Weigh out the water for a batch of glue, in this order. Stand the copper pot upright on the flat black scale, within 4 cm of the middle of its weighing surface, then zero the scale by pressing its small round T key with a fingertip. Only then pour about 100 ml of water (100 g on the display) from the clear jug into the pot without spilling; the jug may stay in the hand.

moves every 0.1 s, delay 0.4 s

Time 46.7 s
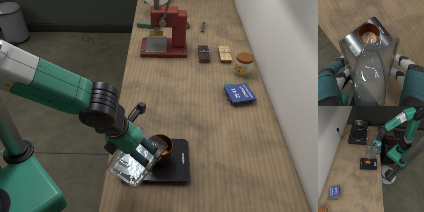C544 R484659369523594525579497438104t518438648i518558647m482556647r482442647e406561343

Rt500530500i499451494
hold
hold
hold
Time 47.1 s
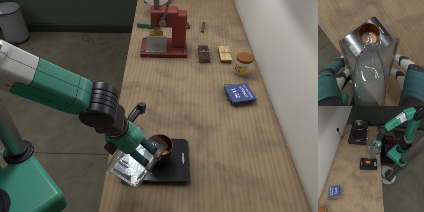C544 R484659369523594525579497438104t518438648i518558647m482556647r482442647e406561343

hold
hold
hold
hold
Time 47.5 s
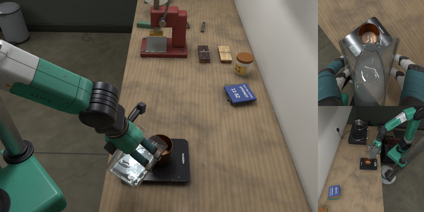C544 R484659369523594525579497438104t518438648i518558647m482556647r482441647e406561343

hold
hold
hold
hold
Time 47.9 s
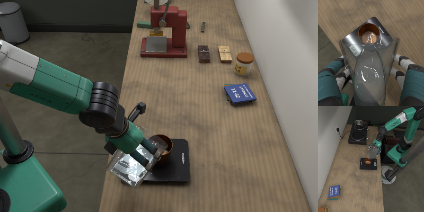C544 R484659369523594525579497438104t518438648i518558647m482556647r482441647e406561343

hold
hold
hold
hold
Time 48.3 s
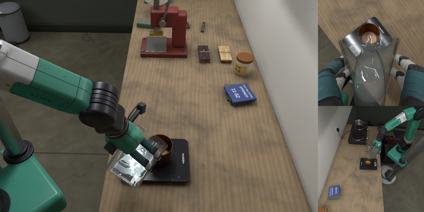C544 R484659369523594525579497438104t518438648i518558647m482556647r482441647e406561343

hold
hold
hold
hold
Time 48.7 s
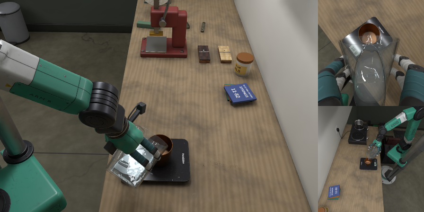C544 R484659369523594525579497438104t518438648i518558647m482556647r482441647e406561343

hold
hold
hold
hold
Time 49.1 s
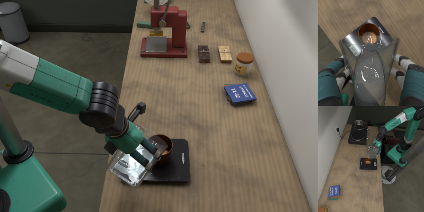C544 R484659369523594525579497438104t518438648i518558647m482556647r482441647e406561343

hold
hold
R500498500499500501500
hold
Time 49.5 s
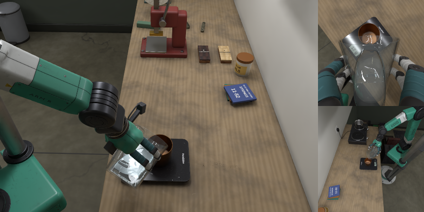C544 R484659369523594525579497438104t518438648i518558647m482556647r482441647e406561343

R500498501499500501500
R500498501
R501498501499500500500
R501498500498500501500
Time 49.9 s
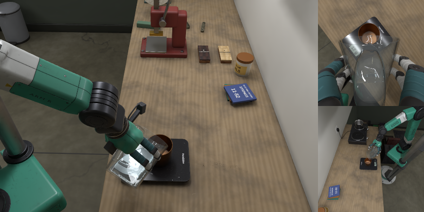C544 R484659369523594525579497438104t518438648i518558647m482556647r482441647e406561343

R500499500
hold
hold
hold
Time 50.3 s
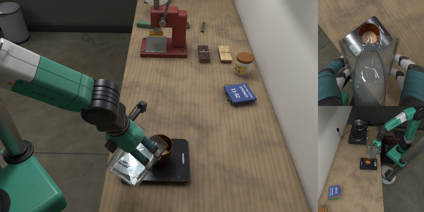C544 R485659369522595524579497438104t518438648i518558647m482556647r482441647e407561343

hold
hold
hold
hold
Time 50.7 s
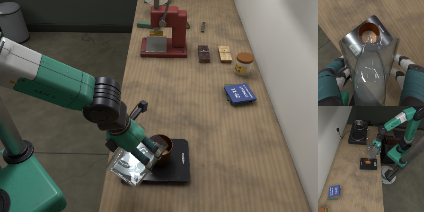C544 R485659369521595522579497438104t518438648i518558647m482556647r482441647e407561343

hold
hold
hold
hold
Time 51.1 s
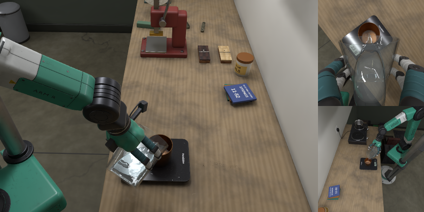C544 R485659369521595522579497438104t518438648i518558647m482556647r482441647e407561343

hold
hold
hold
hold
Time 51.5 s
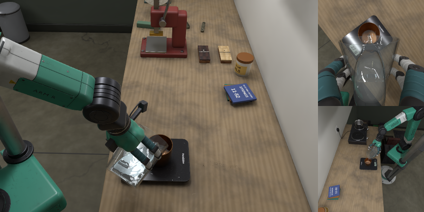C544 R485659369521595522579497438104t518438648i518558647m482556647r482441647e407561343

hold
hold
hold
hold
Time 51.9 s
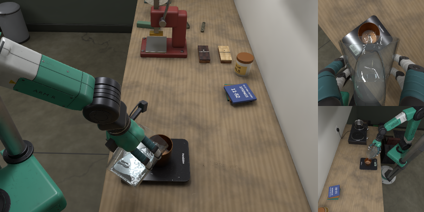C544 R485659369521595522579497438104t518438648i518558647m482556647r482441647e407561343

hold
hold
hold
hold
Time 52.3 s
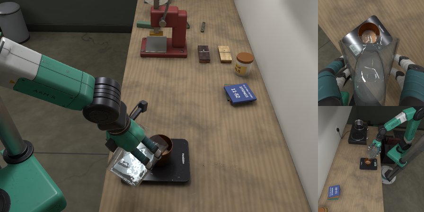C544 R485659369521595522579497438104t518438648i518558647m482556647r482441647e407561343

hold
hold
hold
hold
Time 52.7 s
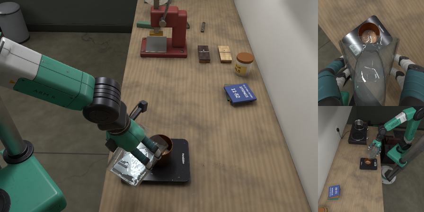C544 R485659369521595522579497438104t518438648i518558647m482556647r482441647e407561343

hold
hold
hold
hold
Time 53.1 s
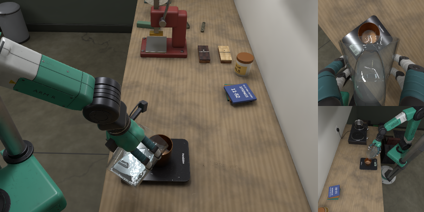C544 R485659369521595522579497438104t518438648i518558647m482556647r482441647e407561343

hold
hold
hold
hold
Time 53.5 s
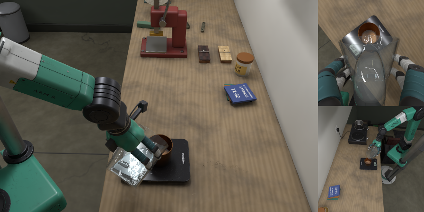C544 R485659369521595522579497438104t518438648i518558647m482556647r482441647e407561343

hold
R500498501
R500498501499500501500
hold
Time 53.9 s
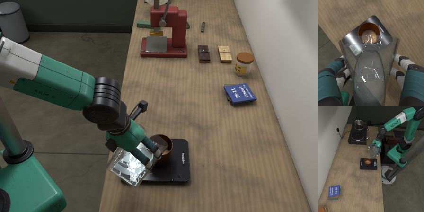C544 R485659369521595522579497438104t518438648i518558647m482556647r482441647e407561343

R501498500499500501500
R501498500
R500498500499500501500
R500499501498500501500
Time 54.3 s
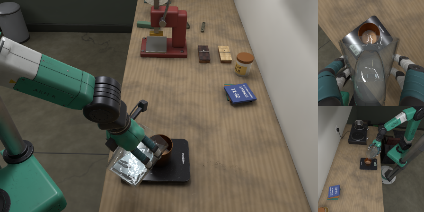C544 R485658370521595522579497438104t518438648i518558647m482556647r482441647e407561343

hold
hold
hold
hold
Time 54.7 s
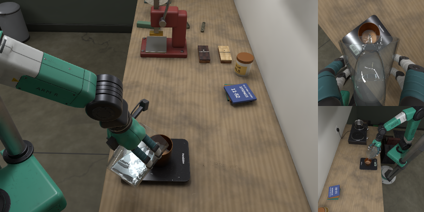C544 R485658370520596521579497438104t518438648i518558647m482556647r482441647e408561344

hold
hold
hold
hold
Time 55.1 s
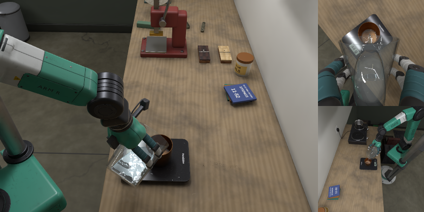C544 R485658370519596520579497438104t518438648i518558647m482556647r482441647e408561344

hold
hold
hold
hold
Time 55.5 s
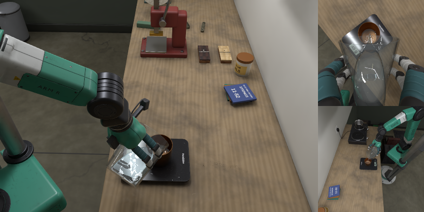C544 R485658370520596520579497438104t518438648i518558647m482556647r482441647e408561344

hold
hold
hold
hold
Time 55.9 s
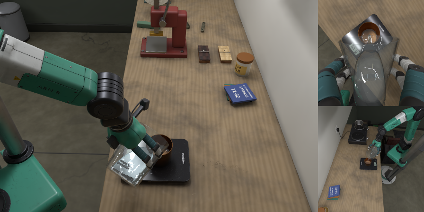C544 R485658370520596520579497438104t518438648i518558647m482556647r482441647e408561344

hold
hold
hold
hold
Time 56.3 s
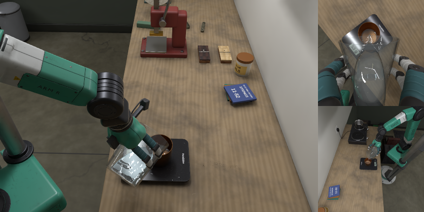C544 R485658370520596520579497438104t518438648i518558647m482556647r482441647e408561344

hold
hold
hold
hold
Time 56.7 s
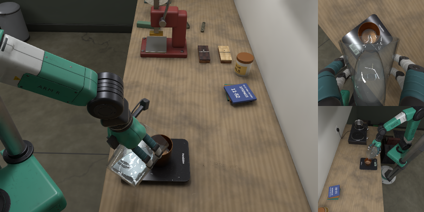C544 R485658370520596520579497438104t518438648i518558647m482556647r482441647e408561344

hold
hold
hold
hold
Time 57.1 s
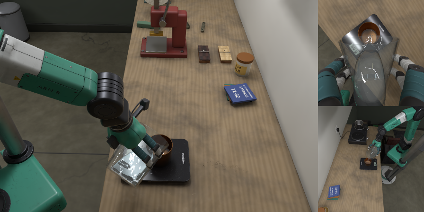C544 R485658370520596520579497438104t518438648i518558647m482556647r482441647e408561344

hold
hold
hold
hold
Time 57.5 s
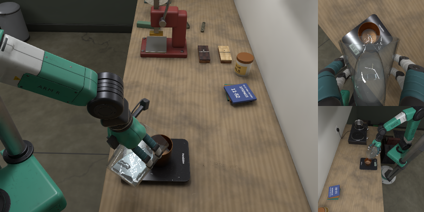C544 R485658370520596520579497438104t518438648i518558647m482556647r482441647e408561344

hold
hold
hold
hold
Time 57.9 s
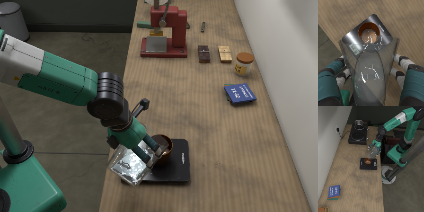C544 R485658370520596520579497438104t518438648i518558647m482556647r482441647e408561344

hold
hold
hold
hold
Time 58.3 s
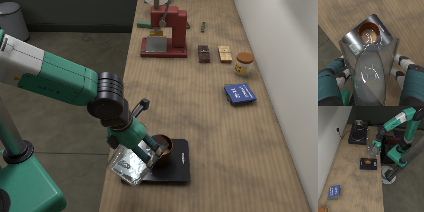C544 R485658370520596520579497438104t518438648i518558647m482556647r482441647e408561344

hold
hold
hold
R500498500i499451494m499454493r499548494
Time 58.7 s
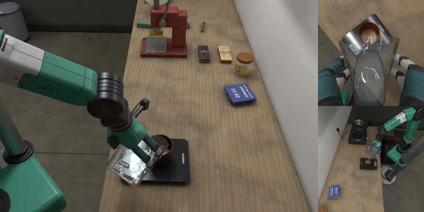C544 R485658370520596520579497438104t518438648i518558647m482556647r482441647e408561344

R500498500499500501500i499451494m499454493r499548494
Ri499451495m499454494r499548495
R501499501499500501500i499451495m499454494r499548495
R500499501499500501500i499451495m499454494r499548495
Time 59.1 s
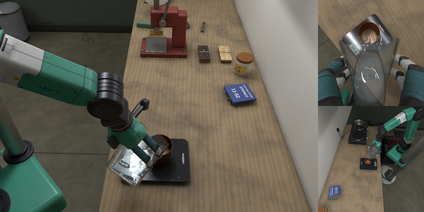C544 R485658370520596520579497438104t518438648i518558647m482556647r482441647e408561344

R500498501i499451494m499454494r499548495
R500498501499500501500i499451494m499454494r499548495
Rt501530501i499451495m499454494r499548495
Ri499451495m499454494r499548495
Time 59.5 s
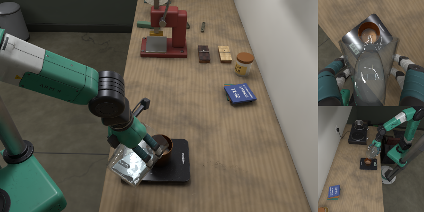C544 R485658370519596519579497438104t518438648i518558647m482555647r482441647e409561344

R500499500499500500500i499451494m499454493r499548494
Ri499451494m499454493r499548494
Ri499451495m499454494r499548495
Ri499451495m499454494r499548495
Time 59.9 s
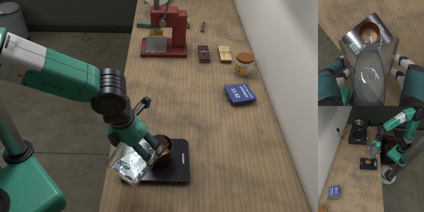C544 R485657370517597518579497438104t519438648i518558647m482555647r482441647e409561344

Ri499451495m499454494r499548495
Ri499451494m499454493r499549494
Ri499451494m499454493r499549494
hold
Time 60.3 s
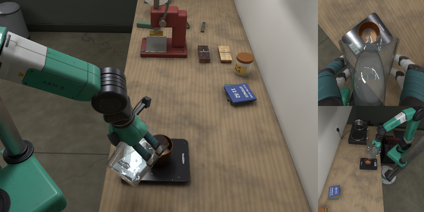C544 R485657370517597517579497438104t519438648i518558647m482555647r482441647e409561345

hold
hold
hold
hold
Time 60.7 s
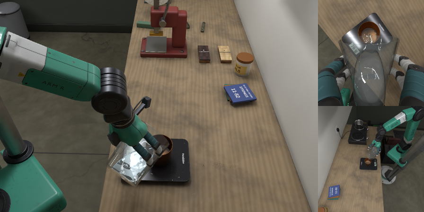C544 R485657370518597517579497438104t519438648i518558647m482555647r482441647e409561345

hold
hold
hold
hold
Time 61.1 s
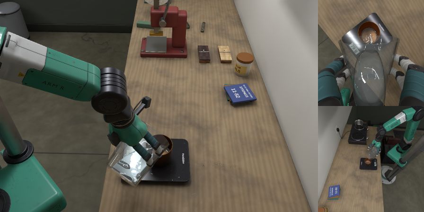C544 R485657370518597517579497438104t519438648i518558647m482555647r482441647e409561345

hold
hold
hold
hold
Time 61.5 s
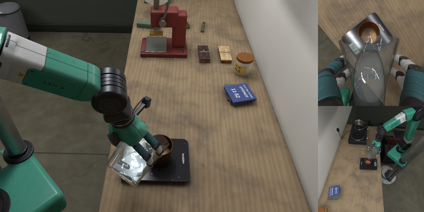C544 R485657370518597517579497438104t519438648i518558647m482555647r482441647e409561345

hold
hold
hold
hold
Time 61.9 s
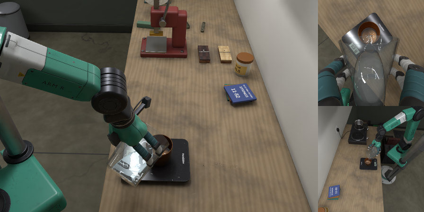C544 R485657370518597517579497438104t519438648i518558647m482555647r482441647e409561345

hold
hold
hold
hold
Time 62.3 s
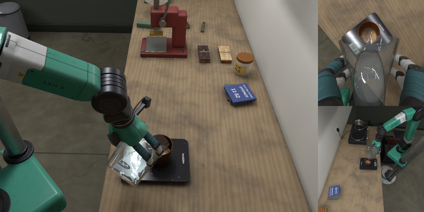C544 R485657370518597517579497438104t519438648i518558647m482555647r482441647e409561345

hold
hold
hold
hold
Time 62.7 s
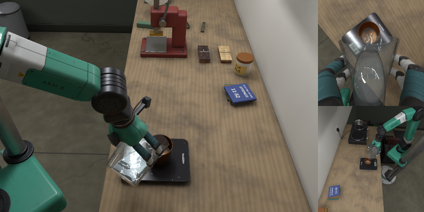C544 R485657370518597517579497438104t519438648i518558647m482555647r482441647e409561345

hold
hold
hold
hold
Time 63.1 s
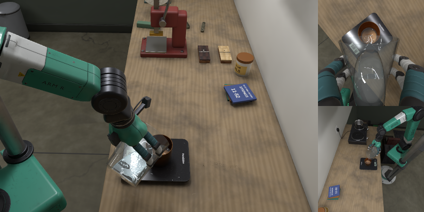C544 R485657370518597517579497438104t519438648i518558647m482555647r482441647e409561345

hold
hold
hold
hold
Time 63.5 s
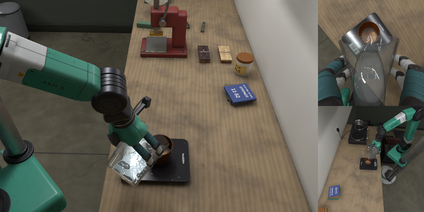C544 R485657370518597517579497438104t519438648i518558647m482555647r482441647e409561345

hold
hold
hold
hold
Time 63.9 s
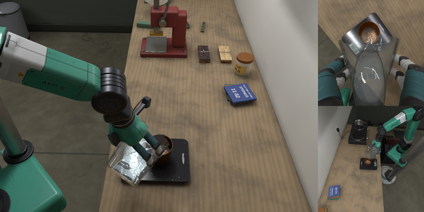C544 R485657370518597517579497438104t519438648i518558647m482555647r482441647e409561345

hold
hold
hold
hold
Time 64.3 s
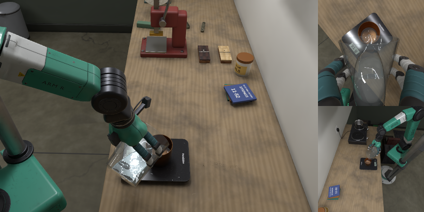C544 R485657370518597517579497438104t519438648i518558647m482555647r482441647e409561345

hold
hold
R500499500
R500499500499500501500
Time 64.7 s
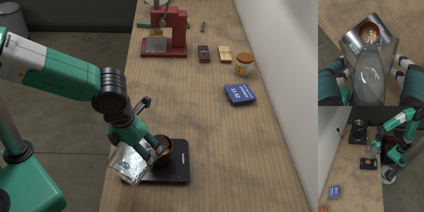C544 R485657370518597517579497438104t519438648i518558647m482555647r482441647e409561345

hold
R500499501
hold
hold
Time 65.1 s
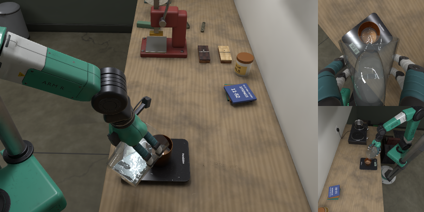C544 R485657370518597517579497438104t519438648i518558647m482555647r482441647e409561345

hold
hold
hold
hold
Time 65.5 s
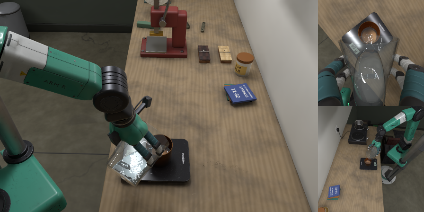C544 R485657371517597516579497438104t519438648i518558647m482555647r482441647e410562345

hold
hold
hold
hold
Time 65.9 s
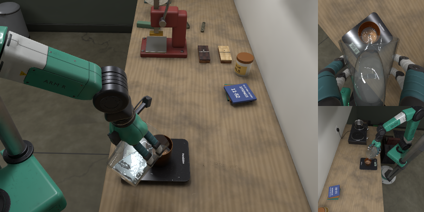C544 R485657371517597516579497438104t519438648i518558647m482555647r482441647e410562345

Rt499531501
hold
hold
hold
